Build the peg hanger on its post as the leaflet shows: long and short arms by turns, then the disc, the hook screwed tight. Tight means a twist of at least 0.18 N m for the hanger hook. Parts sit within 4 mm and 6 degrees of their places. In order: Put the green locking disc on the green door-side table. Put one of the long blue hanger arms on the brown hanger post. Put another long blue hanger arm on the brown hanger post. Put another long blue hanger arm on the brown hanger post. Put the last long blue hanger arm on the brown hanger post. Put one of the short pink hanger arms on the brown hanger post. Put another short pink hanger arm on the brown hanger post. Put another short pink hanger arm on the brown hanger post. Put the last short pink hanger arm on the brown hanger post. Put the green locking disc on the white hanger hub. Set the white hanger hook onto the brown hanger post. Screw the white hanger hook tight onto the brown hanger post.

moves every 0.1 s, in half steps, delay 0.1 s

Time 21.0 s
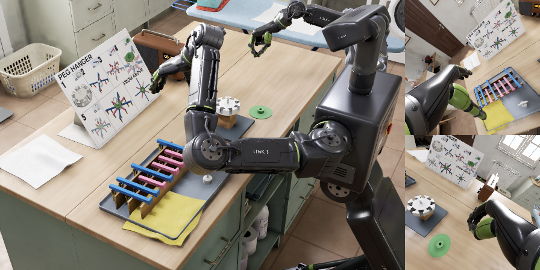C537 R548736695487596476408497539000t516547620i523556623m505554622r490542558l478541553e649707678 L477694562500600499587500450096t515512623i521394624m504394625r487393622l472396602e495691485

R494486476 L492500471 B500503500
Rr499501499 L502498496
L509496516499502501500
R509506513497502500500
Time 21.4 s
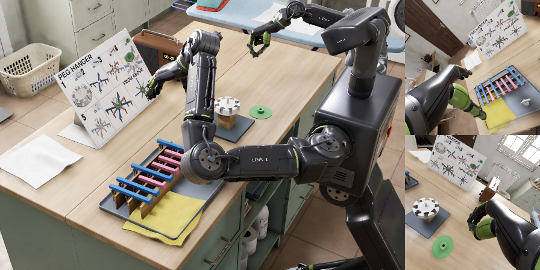C537 R547734691487597479408496538000t516547620i523556623m505554622r490543556l478542551e648707678 L475695557500600501587500451096t515512623i521394624m504394625r487393622l472396602e495691484

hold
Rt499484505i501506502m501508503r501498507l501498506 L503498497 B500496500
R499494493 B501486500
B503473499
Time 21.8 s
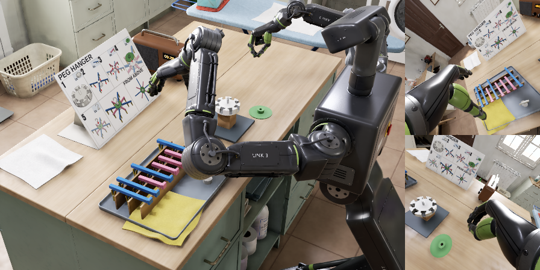C537 R548735693487597477408497539002t516541622i523558624m506558624r490541560l478541554e649707678 L476695560500600500587500450096t515512623i521394624m504394625r487393622l472396602e495691485

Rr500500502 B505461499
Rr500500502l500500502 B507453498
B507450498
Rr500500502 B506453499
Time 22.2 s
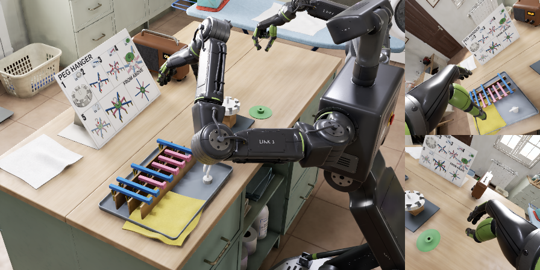C537 R555735710487597477408497540015t515532625i524562625m506562625r490541564l479540558e655707692 L483695577500600500586500450096t515512623i521394624m504394625r487393622l472396602e501691500

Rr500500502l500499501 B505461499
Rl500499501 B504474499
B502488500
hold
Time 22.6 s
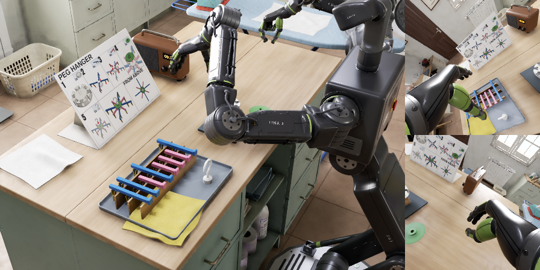C537 R562735725487596477408497540015t515531625i524562625m506562625r490541566l479539559e662707708 L489694592500600500586500450096t515512623i521394624m504394625r487393622l472396602e508691515

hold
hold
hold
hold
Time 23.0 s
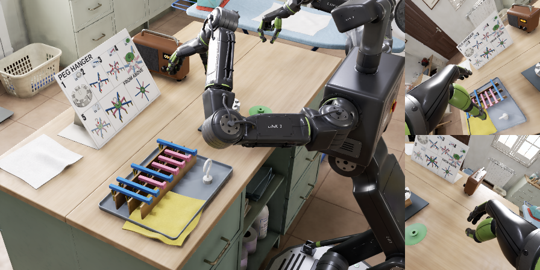C537 R561734723487597478408497539015t515531625i524562625m506562625r490541566l479539559e662707709 L488695590500600501587500450096t515512623i521394624m504394625r487393622l472396602e508691516

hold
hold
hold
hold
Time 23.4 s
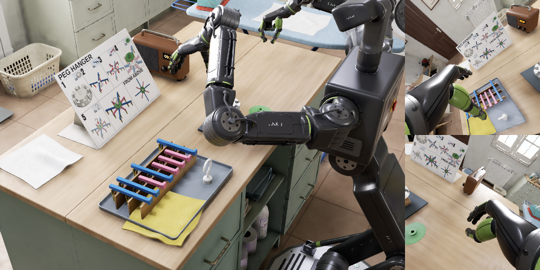C537 R562735724487597477408497540015t515531625i524562625m506562625r490541566l479539559e662707709 L489695591500600500586500450096t515512623i521394624m504394625r487393622l472396602e508691517

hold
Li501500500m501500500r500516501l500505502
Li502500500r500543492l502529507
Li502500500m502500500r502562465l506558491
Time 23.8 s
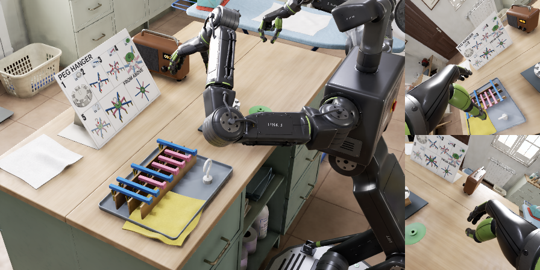C537 R561735724487597478408497540015t515531625i524562625m506562625r490541566l479539559e662707709 L489695591500600500586500450096t515512623i522395624m504394625r487403623l472399604e508691517

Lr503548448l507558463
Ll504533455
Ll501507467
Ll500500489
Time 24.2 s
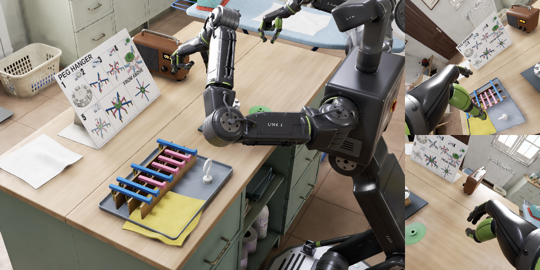C537 R561735724487597478408497540015t515531625i524562625m506562625r490541566l479539559e662707709 L489695591500600500586500450096t515512623i523394624m506394625r490460572l478462568e508691517

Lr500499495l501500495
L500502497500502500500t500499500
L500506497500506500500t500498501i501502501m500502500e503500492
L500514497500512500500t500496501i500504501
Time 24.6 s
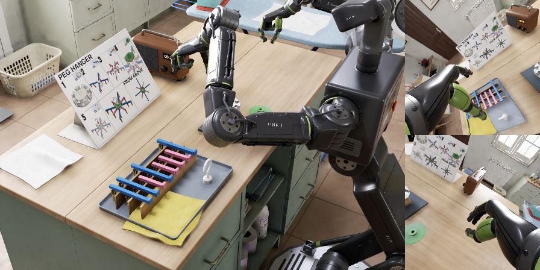C537 R561735724487597478408497540015t515531625i524562625m506562625r490541566l479539559e662707709 L489695591500600500586500449096t515512623i523394624m506394625r490460566l479461560e508691516

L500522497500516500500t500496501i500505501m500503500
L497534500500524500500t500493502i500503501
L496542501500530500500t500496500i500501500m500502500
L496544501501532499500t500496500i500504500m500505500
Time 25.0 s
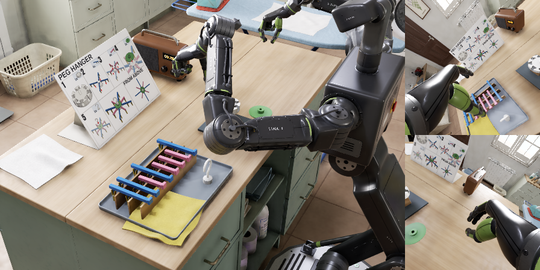C537 R561734724487597478408497540015t515531625i524562625m506562625r490541566l479539559e662708709 L488701592500600500577500436093t515506625i524399626m506397625r490460566l479461560e508695513

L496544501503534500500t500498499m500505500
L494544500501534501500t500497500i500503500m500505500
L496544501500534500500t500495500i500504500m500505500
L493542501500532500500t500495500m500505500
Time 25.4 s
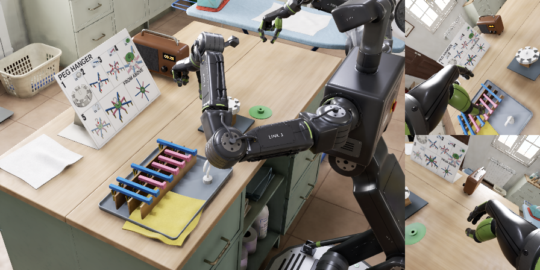C537 R561735724487597478408497540015t515531625i524562625m506562625r490541566l479539559e662708709 L487710592500600500561500421085t515502624i523403626m506402625r490460566l479461560e509702509

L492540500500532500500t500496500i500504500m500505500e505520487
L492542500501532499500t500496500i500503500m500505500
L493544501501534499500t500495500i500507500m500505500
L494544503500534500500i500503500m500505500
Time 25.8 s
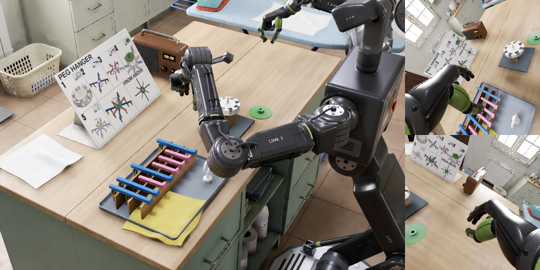C537 R561734724487597478408497540015t515531625i524562625m506562625r490541566l479539559e662707709 L485721593500600500537500407073t515496624i523409626m506409625r490460566l479461560e510707506

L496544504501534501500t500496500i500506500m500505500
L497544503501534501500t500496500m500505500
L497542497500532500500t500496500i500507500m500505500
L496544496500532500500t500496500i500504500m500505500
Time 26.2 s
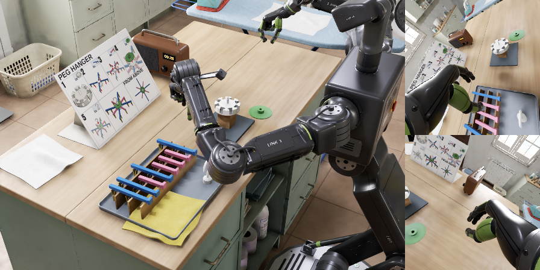C537 R561735724487597478408497540015t515531625i524562625m506562625r490541566l479539559e662707709 L483731594500600500511500401061t515491624i523415626m506415625r490460566l479461560e510712506

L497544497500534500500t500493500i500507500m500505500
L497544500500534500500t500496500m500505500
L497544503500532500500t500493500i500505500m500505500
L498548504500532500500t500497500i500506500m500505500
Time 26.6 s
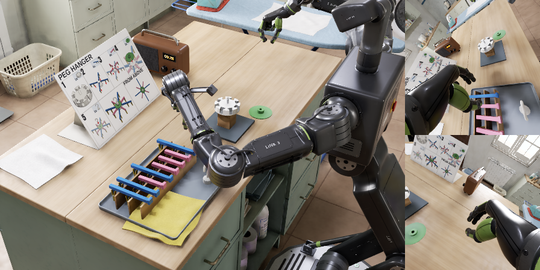C537 R561734724487597478408497540015t515531625i524562625m506562625r490541566l479539559e662707709 L482740594500600500489500401049t515485624i523422626m506421625r490460566l479461560e510717508

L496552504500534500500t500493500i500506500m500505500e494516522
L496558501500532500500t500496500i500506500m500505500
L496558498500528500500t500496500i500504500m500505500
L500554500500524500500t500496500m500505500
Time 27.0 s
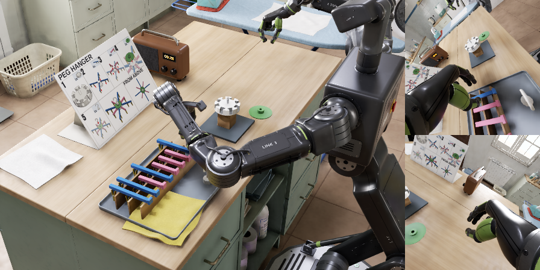C537 R561735724487597478408497540015t515531625i524562625m506562625r490541566l479539559e662708709 L481753595501600500463500407036t515479625i523430626m506428625r490460566l479461560e508721513

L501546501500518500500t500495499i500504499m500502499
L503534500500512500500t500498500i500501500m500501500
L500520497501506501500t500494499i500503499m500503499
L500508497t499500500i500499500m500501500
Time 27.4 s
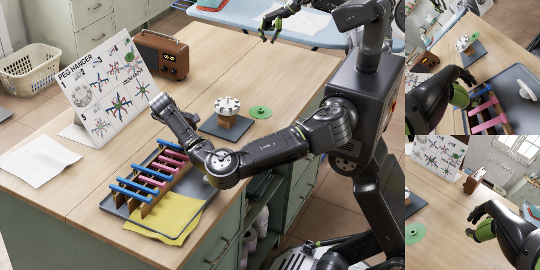C537 R561735724487597478408497540015t515531625i524562625m506562625r490541566l479539559e662708709 L481763596501600500452500412029t516475624i523433625m506431625r490460566l479461560e508725516

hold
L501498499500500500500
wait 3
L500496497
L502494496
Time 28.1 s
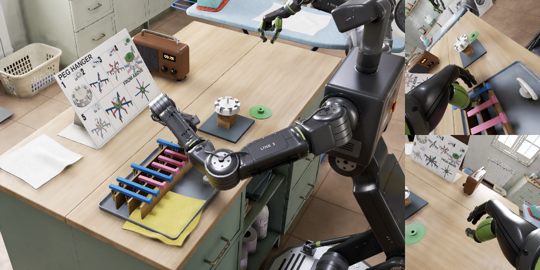C537 R561735724487597478408497540015t515531625i524562625m506562625r490541566l479539559e662708709 L481763596501600500451500413028t515475624i523432625m506432625r490460566l479461560e508726516

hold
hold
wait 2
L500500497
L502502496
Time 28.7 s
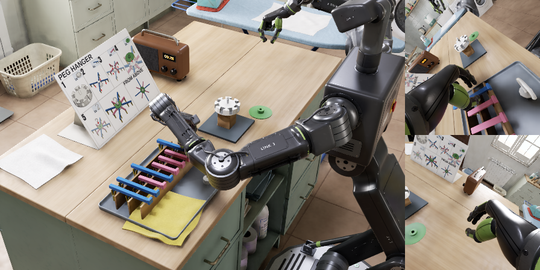C537 R561735724487597478408497540015t515531625i524562625m506562625r490541566l479539559e662708709 L481763595500600500451500413028t515475624i523432625m506432625r490460566l479461560e508726516

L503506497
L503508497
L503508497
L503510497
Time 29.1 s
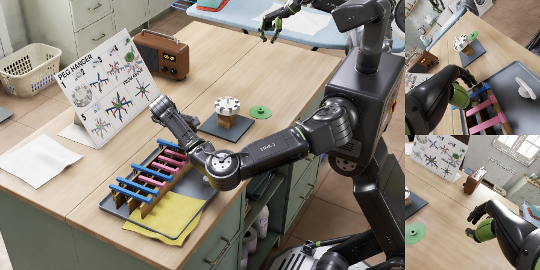C537 R561735724487597478408497540015t515531625i524562625m506562625r490541566l479539559e662708709 L481765595501600500451500413028t515475624i523432625m506432625r490460566l479461560e509726516

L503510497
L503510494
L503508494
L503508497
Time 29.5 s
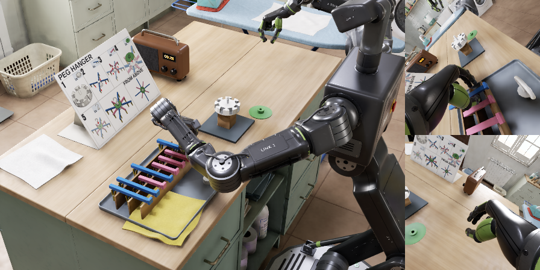C537 R561735724487597478408497540015t515531625i524562625m506562625r490541566l479539559e662708709 L482767595501600500451500413028t515475624i523432625m506432625r490460566l479461560e509727515

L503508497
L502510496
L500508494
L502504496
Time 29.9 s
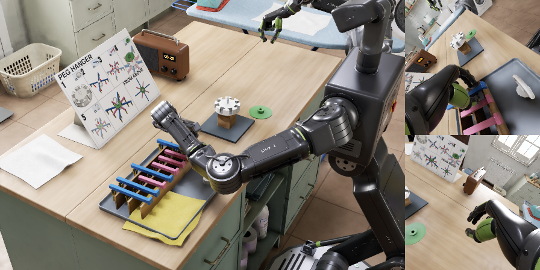C537 R561735724487597478408497540015t515531625i524562625m506562625r490541566l479539559e662708709 L482769595500600500451500413028t515475624i523432625m506432625r490460566l479461560e510728515

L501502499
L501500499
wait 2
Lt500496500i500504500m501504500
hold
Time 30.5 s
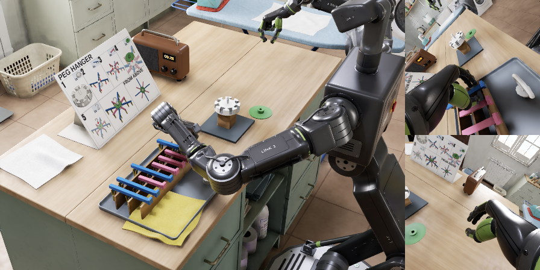C537 R561735724487597478408497540015t515531625i524562625m506562625r490541566l479539559e662708709 L482770595501600500451500413028t515475624i523432625m506432625r490460566l479461560e510729514

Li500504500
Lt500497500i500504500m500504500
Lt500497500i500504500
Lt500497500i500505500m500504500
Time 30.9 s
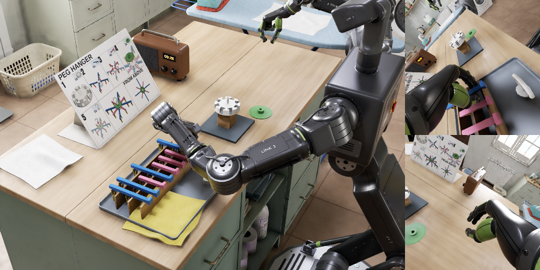C537 R561735724487597478408497540015t515531625i524562625m506562625r490541566l479539559e662708709 L482770594501600500451500413020t515471624i523436625m507436625r490460566l479461560e510729514

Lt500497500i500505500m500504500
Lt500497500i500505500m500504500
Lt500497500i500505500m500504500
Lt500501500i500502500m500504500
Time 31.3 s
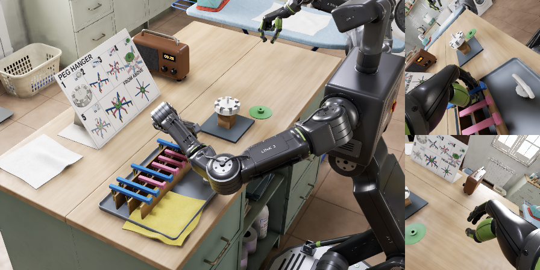C537 R561735724487597478408497540015t515531625i524562625m506562625r490541566l479539559e662708709 L482770594501600500451500413011t515468624i523442625m507441625r490460566l479461560e510729514

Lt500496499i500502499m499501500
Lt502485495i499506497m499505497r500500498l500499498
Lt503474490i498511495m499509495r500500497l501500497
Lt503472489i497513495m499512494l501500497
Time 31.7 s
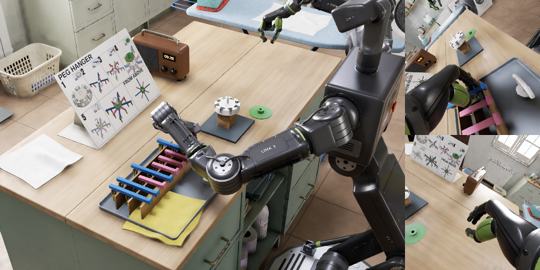C537 R561735724487597478408497540015t515531625i524562625m506562625r490541566l479539559e662708709 L482770595500600500451500413009t515467624i524444625m506443625r490460566l479461559e510729514

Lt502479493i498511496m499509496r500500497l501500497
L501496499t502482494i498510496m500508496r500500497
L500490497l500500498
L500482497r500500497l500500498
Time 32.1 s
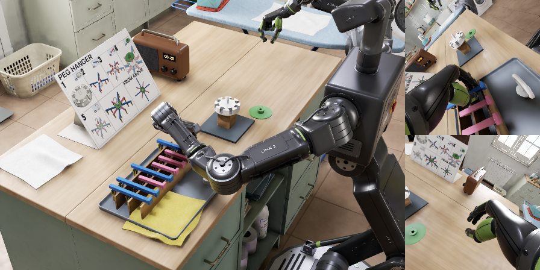C537 R561735724487597478408497540015t515531625i524562625m506562625r490541566l479539559e662708709 L482770595501600500451500413007t515465624i524444625m506443625r490460562l479461555e510729514

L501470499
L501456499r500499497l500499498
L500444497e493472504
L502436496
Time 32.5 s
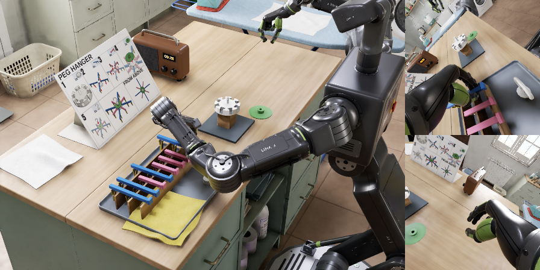C537 R561735724487597478408497540015t515531625i524562625m506562625r490541566l479539559e662708709 L482764595500600500451500413007t515465624i523444625m507443625r491460559l479460553e509727515

L504432499r499499498l500499499
L507438510
L512456536
L517476553
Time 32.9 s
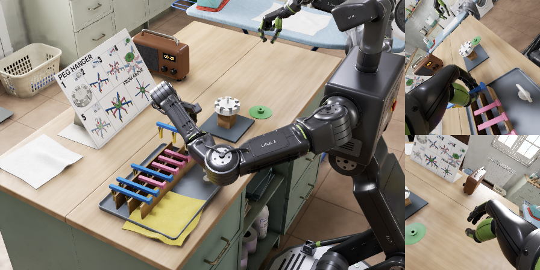C537 R561735724487597478408497540015t515531625i524562625m506562625r490541566l479539559e662707709 L482752595500600500452500413007t515465624i523444625m507443625r490459557l479459552e508721516

L521490560r500498499l500499499
L522496561
L525496562
L525494562e491492552
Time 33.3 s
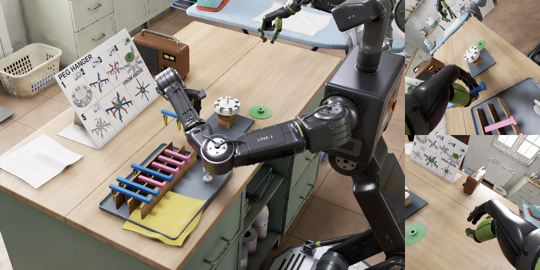C537 R561735724487597478408497540015t515531625i524562625m506562625r490541566l479539559e662707709 L486748608501600500451500413007t515465624i523444625m507443625r490457556l478458551e505720526

L525496564
L524498563500500500500
L524498560
L524496557
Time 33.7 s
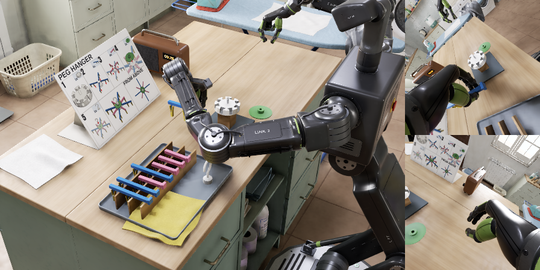C537 R561735724487597478408497540015t515531625i524562625m506562625r490541566l479539559e662707709 L491747623501600499451500413007t515465624i523444625m507443625r490457555l478458551e504719537

L525498556
L527498557
L525496559
L522496559e508488555
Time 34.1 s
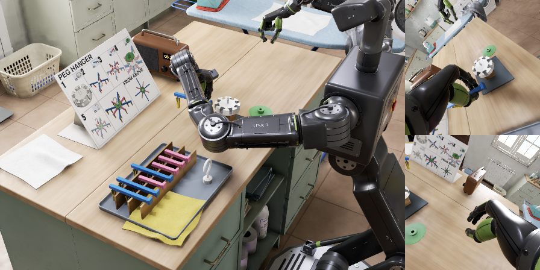C537 R561735724487597478408497540015t515531625i524562625m506562625r490541566l479539559e662707709 L497747636501600499451500413007t515465624i523444625m507443625r490457555l478458551e504719549

L520498559
L520500559
L521502560
L520510556
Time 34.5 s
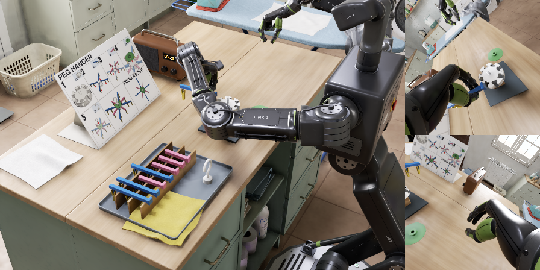C537 R561735724487597478408497540015t515531625i524562625m506562625r490541566l479539559e662707709 L501747650501600499451500413007t515465624i523444625m507443625r490457555l478458551e507717561

L516526543
L511536526
L505534509501500501500
L504528499
